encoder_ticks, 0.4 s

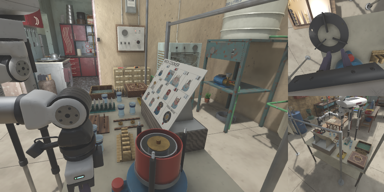R joints 76 90 -92 105 -90 87 -6, 693 -202 131, 1 0 -100, -57 82 0, 30. Torso joints 689. Base. Camera 885 -407 471, -24 91 -35, 97 26 2
2917,3076,996,3240,1019,3041,1977,30,689,0,0,2048

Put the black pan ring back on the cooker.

3011,3032,925,3245,958,2984,1923,30,689,0,0,2048
